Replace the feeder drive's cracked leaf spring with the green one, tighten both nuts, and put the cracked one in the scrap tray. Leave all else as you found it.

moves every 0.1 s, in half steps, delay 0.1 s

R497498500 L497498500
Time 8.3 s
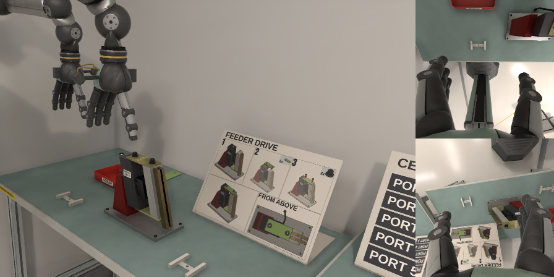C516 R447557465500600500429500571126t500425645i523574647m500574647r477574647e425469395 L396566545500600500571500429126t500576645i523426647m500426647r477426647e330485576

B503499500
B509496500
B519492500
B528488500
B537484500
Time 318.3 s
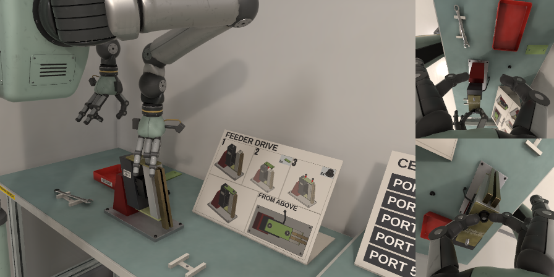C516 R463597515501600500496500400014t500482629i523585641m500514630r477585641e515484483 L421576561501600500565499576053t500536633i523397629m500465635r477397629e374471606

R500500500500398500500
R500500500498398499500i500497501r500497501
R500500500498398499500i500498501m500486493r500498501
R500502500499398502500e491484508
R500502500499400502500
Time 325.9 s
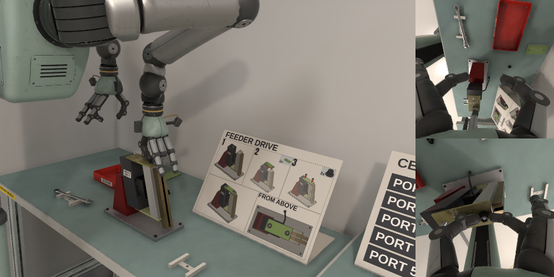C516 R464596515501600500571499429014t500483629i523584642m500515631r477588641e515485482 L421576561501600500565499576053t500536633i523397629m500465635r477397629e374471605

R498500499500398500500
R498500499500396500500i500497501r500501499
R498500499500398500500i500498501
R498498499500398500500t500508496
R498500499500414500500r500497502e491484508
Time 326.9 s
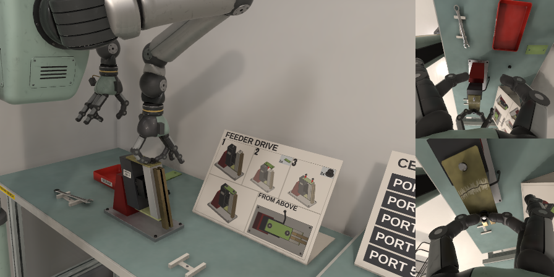C516 R464596515501600501583499556014t500483629i523578645m500515631r477586642e512478485 L421576561501600500565499576053t500536633i523397629m500465635r477397629e373471605

Rt500507496r500500499
Rr500496502
hold
Rr500494503
Rm500490495r500496502
Rt500503499m500496498r500500499
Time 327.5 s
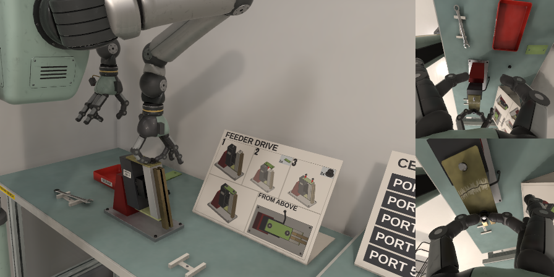C516 R464596515501600500583499556014t500482629i523577645m500515631r477582643e512478485 L421576561501600500565499576053t500536633i523397629m500465635r477397629e373471605

Rt500499500m500500501r500503498
Rm500501500
hold
Rt500498500m500502500
Rt500497500m500503500r500501500
Rt500496500m500503500
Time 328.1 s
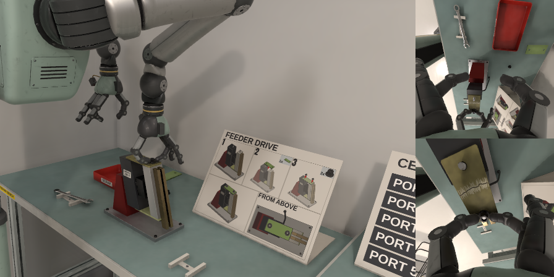C516 R464596515501600500583499556017t500481629i523577645m500516631r477583642e512478485 L421576561501600500565499576053t500536633i523397629m500465635r477397629e373471605

Rt500498500i500511494m500503500r500508496
Ri500514492r500512492
R498498499500502500500i500518490r500513491
R498498499500520500500i500515491r500511491
R498500499500542500500i500510493r500508494
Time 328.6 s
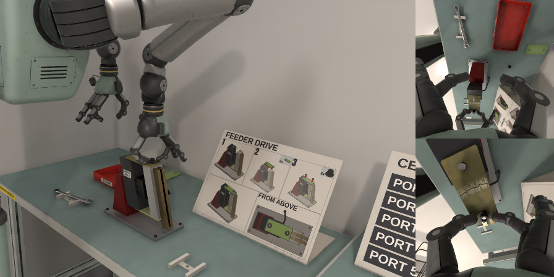C516 R464596515501600500584499554023t500479629i523593636m500519631r477595635e512478485 L421576561501600500565499576053t500536633i523397629m500465635r477397629e373471605

R498500499500568500500i500506495r500506496
R500498497500590500500t500501500i500504496
R500498497501598498500i500504496
R500498497501600498500r500501499e505512496
R498498499503602500500i500503498
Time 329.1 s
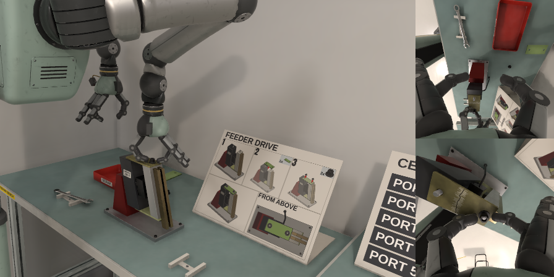C516 R464596515501600500598499483022t500479629i523599632m500519631r477601631e514481483 L421576561501600500565499576053t500536633i523397629m500465635r477397629e373471605

R498500499502602501500i500502498
R500502497500602500500i500504496
R500500497500604500500i500502498e502512497
R497498498501604498500
R497498498501602498500
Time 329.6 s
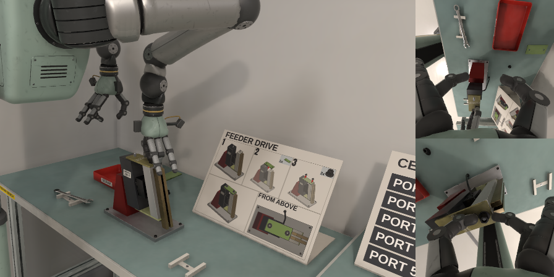C516 R464596515501600500541499409022t500479629i523602629m500519631r477601630e515485482 L422576561501600500565499576053t500536633i523397629m500465635r477397629e373471605

R497498498500600500500
R500500497502602501500e505514494
R500500497501600498500
R500500497501600498500
R497500498502602501500
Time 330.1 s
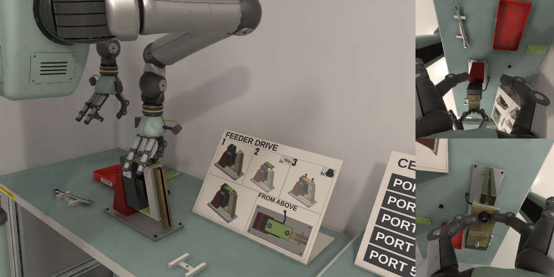C516 R463597515501600500450500413022t500479629i523602629m500519631r477601630e516489481 L421576561501600500565499576053t500536633i523397629m500465635r477397629e374470606

R498498499502600501500e503510492
R498498499500586500500
R498498499500566500500
R497498500500540500500
hold
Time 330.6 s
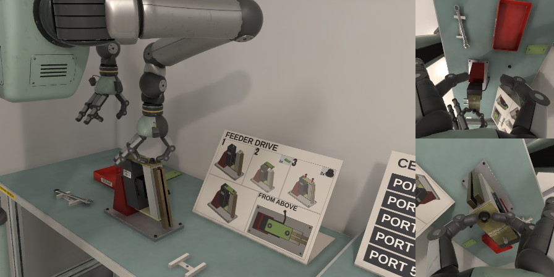C516 R463596515500600500404500473022t500479629i523602629m500519631r477601630e517492479 L421576561501600500565499576053t500536633i523397629m500465635r477397629e374471606

hold
Rt500501500m500499500r500501499
Rt500504500m500495500
Rt500505500
Rm500495500
Rt500504500m500496500
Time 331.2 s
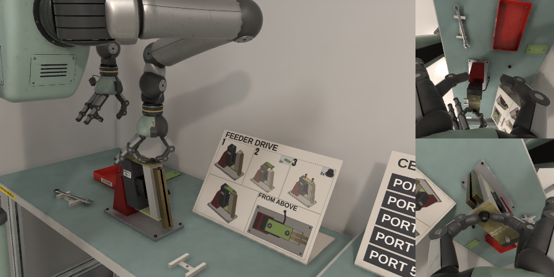C516 R463596515501600500403500476015t500482629i523602629m500516631r477601631e517493479 L421576561501600500565499576053t500536633i523397629m500465635r477397629e374471606

Rt500502498i500499501m500494497r500501499
Ri500496503r500499500
R500500497500482500500i500495504r500499501
R500500497500458500500i500494505r500499501
R500500497500430500500t500503498m500494497r500499500
R500500497500410500500i500495504r500499501e496486505
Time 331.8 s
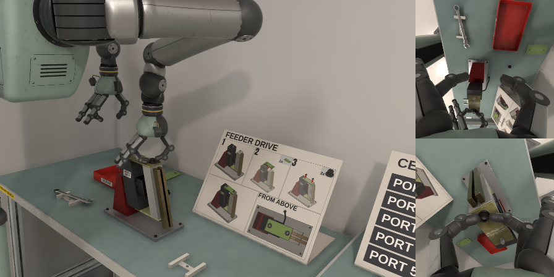C516 R463596515500600500411500455015t500482629i523597633m500515630r477598633e517492479 L421576561501600500565499576053t500536633i523397629m500465635r477397629e374471606

R500500497500402500500t500505497i500494504m500492496r500498501
R501498498500398500500t500506497m500491496r500495504
R501498498500400500500i500495503m500490495r500496503
R501498498500398500500t500507497i500495503m500489495r500495504e494482508
R501500498500396500500
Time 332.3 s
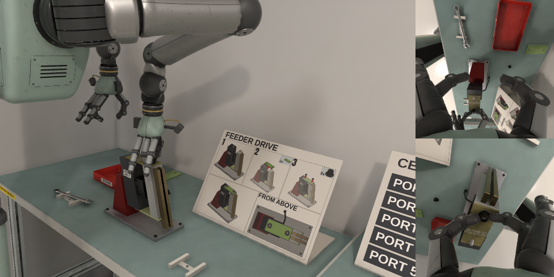C516 R463596515500600500483500402015t500482629i523590638m500515630r477594637e517489480 L421576561501600500565499576053t500536633i523397629m500465635r477397629e373471605

R501500498500398500500t500508496i500495503m500487494
R501500498500400500500t500509496i500495503m500486493r500499500
R501500498500398500500t500509495i500494503r500499500
R500500500500398500500i500494503r500499500e491482508
R500500500500396500500i500495503r500494503
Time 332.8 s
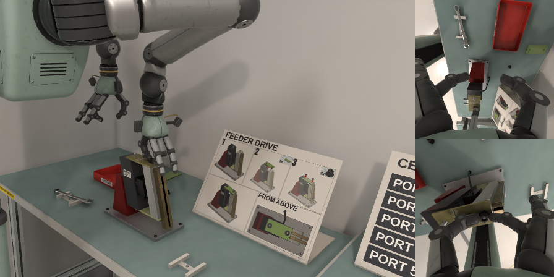C516 R464596515500600500570500429014t500482629i523583642m500515631r477590639e516485482 L421576561501600500565499576053t500536633i523397629m500465635r477397629e374471606

R498498499500398500500i500496502r500493504
R498498499500400500500r500493504
R497500500500398500500t500508495m500487493r500493504
R497500500500400500500e489482511
R497500500500414500500
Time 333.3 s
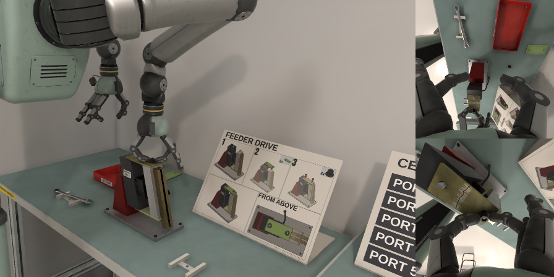C516 R464596515501600500598499517014t500482629i523578645m500515631r477582644e514481484 L422576561501600500565499576053t500536633i523397629m500465635r477397629e373471605

R498500499500434500500
R498500499500460500500
hold
R498500499500498500500
hold
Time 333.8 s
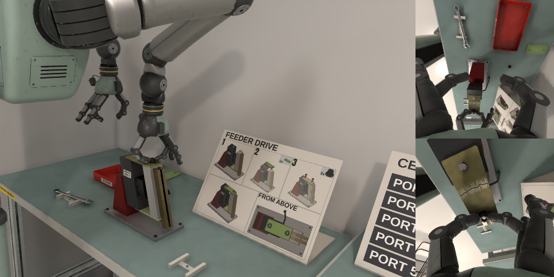C516 R464596515501600500583499556014t500482629i523578645m500515631r477579645e512478485 L421576561501600500565499576053t500536633i523397629m500465635r477397629e373471605

hold
Rt500505498m500492497
Rt500501500m500498500
Rt500499500m500501500
hold
Rt500498500m500502500
Rt500498500m500502500
Rt500496500m500504500
Rt500498500i500508496r500508496
Ri500516491r500514492
Ri500517490r500514492
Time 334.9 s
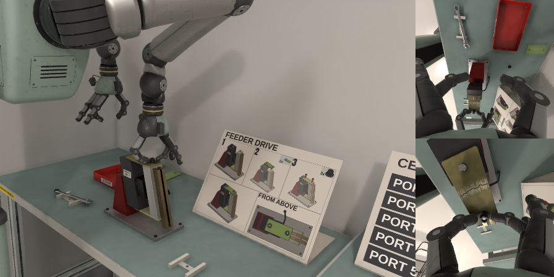C516 R464596515501600500583499556022t500479629i523581643m500519631r477583643e512478485 L421576561501600500565499576053t500536633i523397629m500465635r477397629e373471605

R498498499500508500500i500515490r500511492
R498498499500530500500i500511492r500509493
R500498497500556500500i500507494r500504496
R500500497500580500500r500505496
R500500497501596498500i500501499e506514495
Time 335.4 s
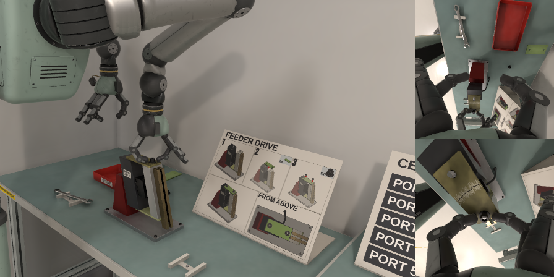C516 R464596515501600500596499529023t500479629i523601631m500519631r477595636e513479484 L421576561501600500565499576053t500536633i523397629m500465635r477397629e373471605

R500500497501600498500i500504496
R500500497503602500500i500504496r500504497
R498500496502604501500i500504496r500504496e507514491
R498498496500602500500i500502498r500504496
R498498499500602500500
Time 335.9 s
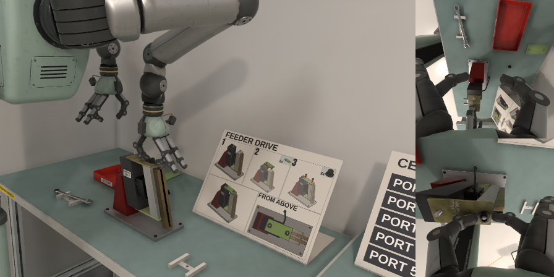C516 R464596515501600500579499439023t500479629i523599632m500519631r477600632e515483482 L421576561501600500565499576053t500536633i523397629m500465635r477397629e373471605

R498500499501604498500
R500500497501600498500
R498498499500600500500i500502498e505510494
R500496497502602501500
R500498497501602498500
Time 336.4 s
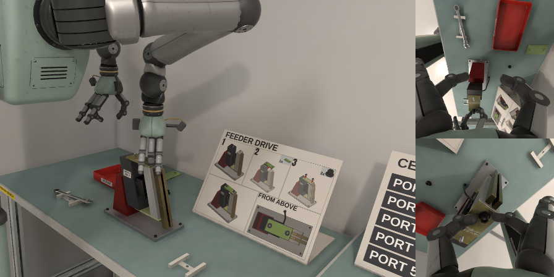C516 R464596515501600500496500400023t500479629i523598633m500519631r477602629e516487481 L421576561501600500565499576053t500536633i523397629m500465635r477397629e373471605

R497498498501602498500i500503498
R497500498500602500500e504512498
R498500499500604500500i500504496
R498500499501594498500i500504496
R498500499502578501500i500503497
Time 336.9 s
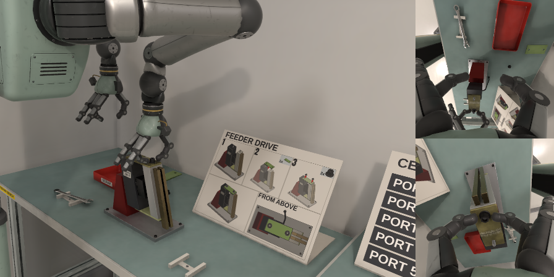C516 R463596515501600499416500446023t500479629i523600631m500519631r477602629e517491480 L421576561501600500565499576053t500536633i523397629m500465635r477397629e374470606

R498498499502554501500
R498498499500526500500
hold
hold
hold
Rt500503500m500497500
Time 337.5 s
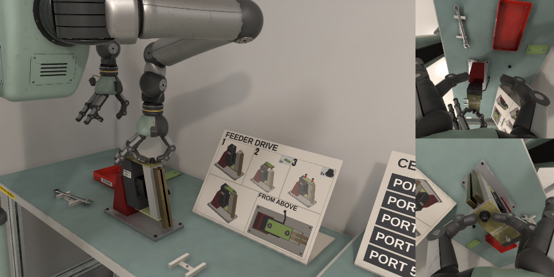C516 R463596515500600500403500476023t500479629i523602629m500519631r477602629e518493479 L421576561501600500565499576053t500536633i523397629m500465635r477397629e374471606

Rt500505500m500495500
Rm500495500
Rt500504500m500495500
Rt500503500m500500499
Rt500500499m500497498
Rt500504496i500497503m500490494r500497503
Rt500508494i500494505m500484491r500495505
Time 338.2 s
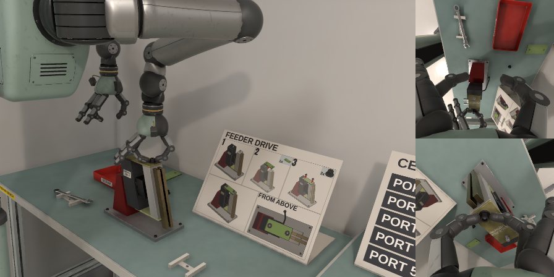C516 R463596515500600500403500476015t500483630i523602629m500516631r477602629e518493479 L421576561501600500565499576053t500536633i523397629m500465635r477397629e374471606

R500500497500492500500t500509494m500482490r500494505
R500498497500470500500t500510494i500494505r500494505
R500500497500444500500i500494505m500483491r500494505
R500500497500420500500i500493505r500493505
R500500497500402500500t500509495i500493505m500484492e497486508
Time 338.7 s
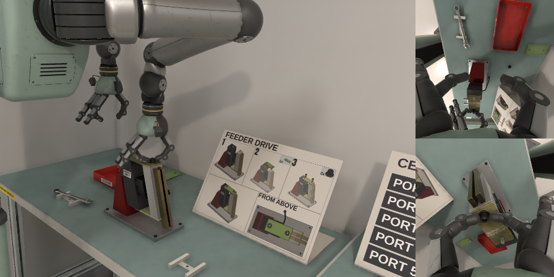C516 R463596515500600500410500456014t500483629i523595635m500515630r477595635e518493479 L421576561501600500565499576053t500536633i523397629m500465635r477397629e374471606

R500500497500398500500i500493504r500495503 Le503502500
R501500498500398500500i500493504m500485492r500495503
R501500498500398500500t500508495i500494503m500486493r500494503e495486506
R501500498498398499500i500494503m500487493r500494503
R500502500500400500500i500494503r500495503
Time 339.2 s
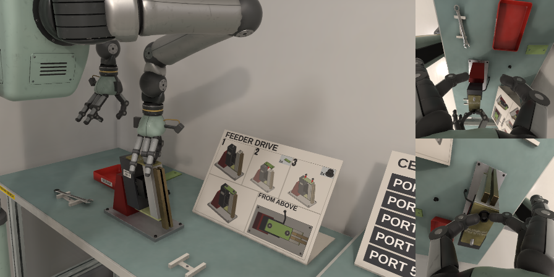C516 R463596515500600500483500401014t500483629i523585642m500515631r477587641e517489480 L421576561501600500565499576053t500536633i523397629m500465635r477397629e374470606

R498500499500398500500t500507496i500495503r500495502
R498500499500396500500i500496502r500496502e494484505
R498500499500398500500t500508496
R498500499500398500500r500498501
R498500499500400500500t500509495m500486493e494484508
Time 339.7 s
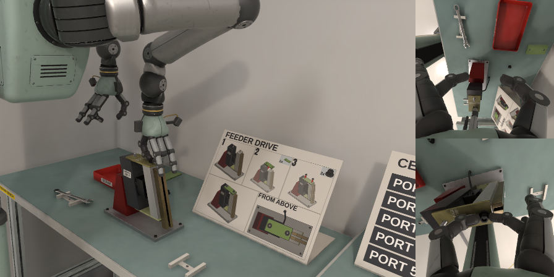C516 R464596515501600500571499430014t500482629i523578645m500515631r477580644e515485482 L421577561501600500565499576053t500536633i523397629m500465635r477397629e373471606

R498500499500398500500t500508495
R498500499500400500500m500487493
R497500498500398500500
R498500496498404499500e491484508
R498500496497422500500
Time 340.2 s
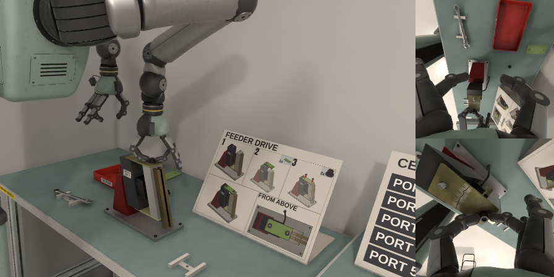C516 R464596515501600501598499517014t500483629i523578645m500515631r477578645e514481484 L421576561501600500565499576053t500536633i523397629m500465635r477397629e374471606

R498500496499446502500
R498500496500474500500
hold
R498500496500500500500
hold
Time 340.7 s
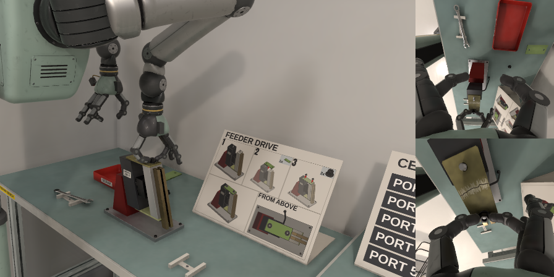C516 R464596515501600500583499556014t500483629i523578645m500515631r477578645e512479485 L421576561501600500565499576053t500536633i523397629m500465635r477397629e373471606

hold
Rt500505497m500492496
Rt500501500m500498500
Rt500499500m500501500
hold
Rt500498500m500501500
Rt500498500m500502500
Rt500497500m500503500
Rm500503500
Ri500503499r500503499
Ri500514493r500513493
R498498499500508500500i500518489r500514492
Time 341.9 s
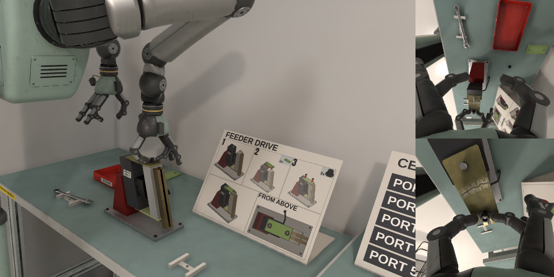C516 R463596515501600500583499556021t500480629i523578645m500519630r477579645e512479485 L421576561501600500565499576053t500536633i523397629m500465635r477397629e373471605

R498498499500530500500i500516489r500514492
R498498499500556500500i500509493r500512492
R498498499502580501500r500511492
R500498497503596500500e508512493
R500498497501600498500i500505496
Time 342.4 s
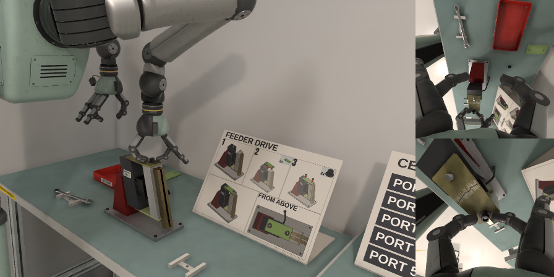C516 R463596515500600500598500520022t500479629i523595636m500519631r477598633e514481483 L421576561501600500565499576053t500536633i523397629m500465635r477397629e373471605

R498500499500600500500r500502498
R500500497500602500500i500504497
R501498498501602498500i500504496r500501499e505512494
R501498498501602498500i500504496
R498498499502602501500
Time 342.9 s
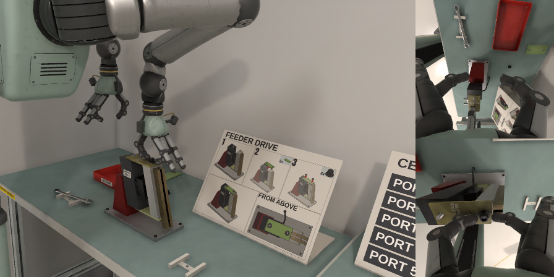C516 R464596515501600500573499431022t500479629i523599632m500519631r477602630e515485482 L421576561501600500565499576053t500536633i523397629m500465635r477397629e374471606

R498498499502602501500i500503498
R500500497501602498500e502512497
R500500497501602498500i500504496
R497498498500602500500i500502498
R497498500500604500500
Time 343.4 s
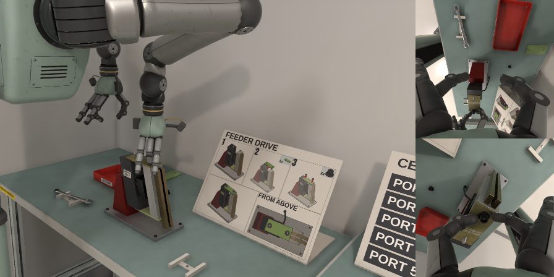C516 R464596515501600500487500401022t500479629i523601631m500519631r477602629e517489480 L421576561501600500565499576053t500536633i523397629m500465635r477397629e373471605

R498500499500602500500e501510498
R498500499501602498500
R500498497501594498500
R498498499502578501500
R498498499502552501500
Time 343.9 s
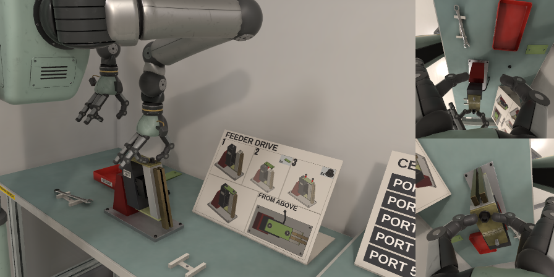C516 R464596515501600500412501453022t500479629i523602629m500519631r477602629e517492479 L421576561501600500565499576053t500536633i523397629m500465635r477397629e373471605

R498498499500526500500
hold
hold
R500500497500500500500t500501500m500499500
Rt500505500m500496500
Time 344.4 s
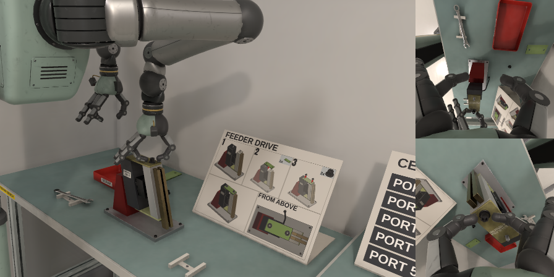C516 R463596515501600500403500476022t500479629i523602629m500519631r477602629e518493479 L421576561501600500565499576053t500536633i523397629m500465635r477397629e373471605

Rm500495500
R498498499m500495500
Rt500503500m500496500
Rt500499500m500498499
Rt500504497i500497503m500491495r500497503
Rt500509494i500494505m500484490r500494505
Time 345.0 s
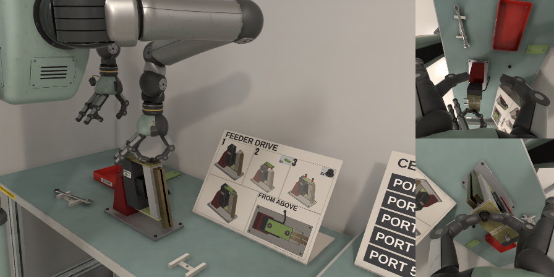C516 R463596515500600500403500476015t500483629i523602629m500515631r477602629e518493479 L421576561501600500565499576053t500536633i523397629m500465635r477397629e373471605

Rt500510494m500482489
R500500500500482500500i500494505r500494505
R500500500500456500500i500494505m500483490r500494505
R500500500500430500500t500509495i500493505m500483491r500493505
R498500499500410500500i500493505m500484491r500493505
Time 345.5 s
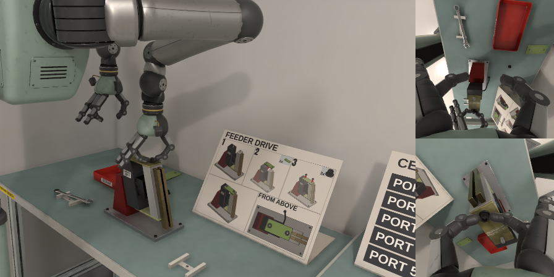C516 R463596515500600500410500455014t500483629i523594636m500515631r477594636e518493479 L421576561501600500565499576053t500536633i523397629m500465635r477397629e373471605

R498500499500400500500r500496503e495484506
R498500499500398500500i500495503r500496503
R498500499500398500500t500508496i500497502m500485492r500497502
R498500499498398499500r500499500
R498500499498400499500i500498501e494484508
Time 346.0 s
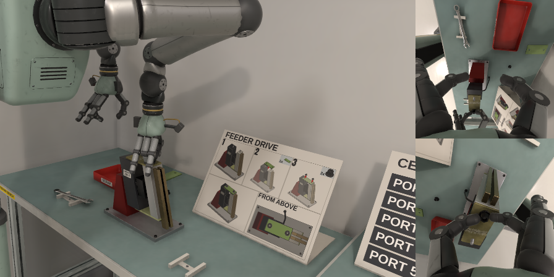C516 R463596515501600500483500401014t500483629i523587641m500515631r477587641e517490480 L421576561501600500565499576053t500536633i523397629m500465635r477397629e373472605

R500502497500398500500i500499500
R500500497500396500500i500499500
R500500497498398499500i500498501e497486508
R500502497498398499500i500496502
R500502497499400502500
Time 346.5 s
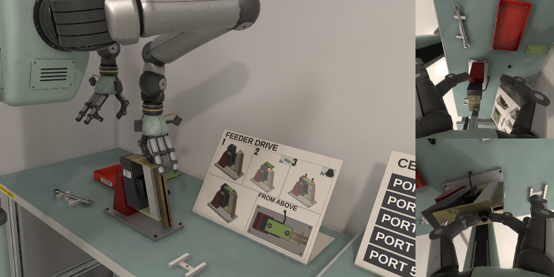C516 R464596515501600500571499429014t500483629i523585642m500515631r477584643e515486481 L421576561501600500565499576053t500536633i523397629m500465635r477397629e373472605

R500500497499398502500e496484505
R500500497500398500500t500508496i500497501m500486493
R498500496500398500500
R498500496500398500500t500507496i500497501m500487493
R498500496498412499500i500498501
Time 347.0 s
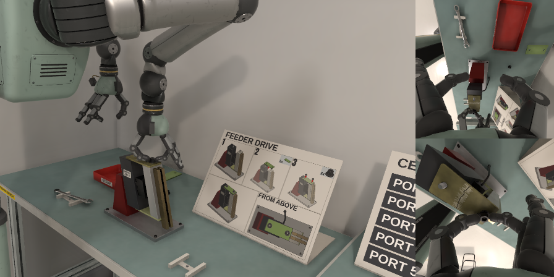C516 R464596515501600500599499517014t500483629i523579644m500515631r477583643e514482483 L421576561501600500565499576053t500536633i523397629m500465635r477397629e374471606

R498500496498434499500
R498500496500462500500
hold
R498500496500498500500
hold
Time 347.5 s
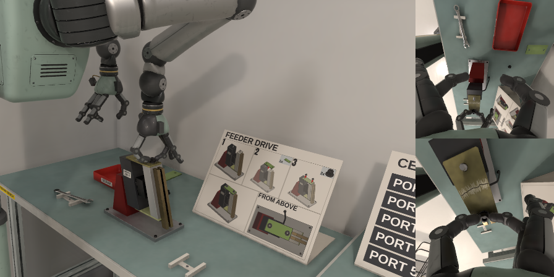C516 R463596515501600500583499556014t500483629i523578645m500515631r477583643e513480484 L421576561501600500565499576053t500536633i523397629m500465635r477397629e374471606

hold
Rt500504498m500492496r500503498
Rt500501500m500498500r500501500
Rt500499500m500501500
hold
Rt500498500m500502500
Rt500498500r500499501
